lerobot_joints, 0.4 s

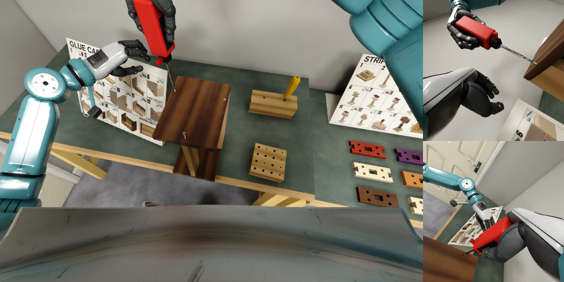R joints 94 5 -71 80 81 -73 12, 463 110 1250, -1 0 -100, 44 90 0, 35, tips 13 19 124, 19 68 125, 5 69 125. L joints 16 32 -5 104 88 -42 -63, 533 196 1121, 63 -42 -65, -32 62 -72, 21, tips 15 -29 124, 21 -64 126, 4 -65 125. Torso joints 439. Base. Head 0 62. Camera 94 0 1476, 47 0 -88, 0 -100 0
{"right_j1.pos": 94.2, "right_j2.pos": 4.6, "right_j3.pos": -71.4, "right_j4.pos": 80.1, "right_j5.pos": 81.5, "right_j6.pos": -72.6, "right_j7.pos": 11.5, "right_grip.pos": 36, "right_thumb_x.pos": 12.7, "right_thumb_y.pos": 18.7, "right_thumb_z.pos": 124.0, "right_index_x.pos": 19.4, "right_index_y.pos": 68.3, "right_index_z.pos": 125.2, "right_middle_x.pos": 4.7, "right_middle_y.pos": 69.1, "right_middle_z.pos": 125.1, "left_j1.pos": 15.8, "left_j2.pos": 31.5, "left_j3.pos": -5.4, "left_j4.pos": 103.9, "left_j5.pos": 88.5, "left_j6.pos": -41.9, "left_j7.pos": -63.5, "left_grip.pos": 22, "left_thumb_x.pos": 15.2, "left_thumb_y.pos": -29.0, "left_thumb_z.pos": 124.3, "left_index_x.pos": 21.0, "left_index_y.pos": -64.5, "left_index_z.pos": 125.5, "left_middle_x.pos": 4.4, "left_middle_y.pos": -65.0, "left_middle_z.pos": 125.2, "t1.pos": 438.9, "forward.pos": 0.0, "left.pos": 0.0, "turn_left.pos": 0.0, "pan.pos": 0.0, "tilt.pos": 62.1}

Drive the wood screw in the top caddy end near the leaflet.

{"right_j1.pos": 93.8, "right_j2.pos": 4.8, "right_j3.pos": -71.9, "right_j4.pos": 80.4, "right_j5.pos": 80.8, "right_j6.pos": -72.2, "right_j7.pos": 11.9, "right_grip.pos": 21, "right_thumb_x.pos": 20.2, "right_thumb_y.pos": 65.8, "right_thumb_z.pos": 104.0, "right_index_x.pos": 20.1, "right_index_y.pos": 36.0, "right_index_z.pos": 111.4, "right_middle_x.pos": 5.0, "right_middle_y.pos": 49.1, "right_middle_z.pos": 116.5, "left_j1.pos": 16.0, "left_j2.pos": 31.5, "left_j3.pos": -5.5, "left_j4.pos": 103.7, "left_j5.pos": 88.5, "left_j6.pos": -41.9, "left_j7.pos": -63.5, "left_grip.pos": 22, "left_thumb_x.pos": 14.8, "left_thumb_y.pos": -28.3, "left_thumb_z.pos": 124.7, "left_index_x.pos": 21.0, "left_index_y.pos": -64.4, "left_index_z.pos": 125.6, "left_middle_x.pos": 4.5, "left_middle_y.pos": -64.8, "left_middle_z.pos": 125.2, "t1.pos": 438.7, "forward.pos": 0.0, "left.pos": 0.1, "turn_left.pos": 0.0, "pan.pos": 0.1, "tilt.pos": 62.0}
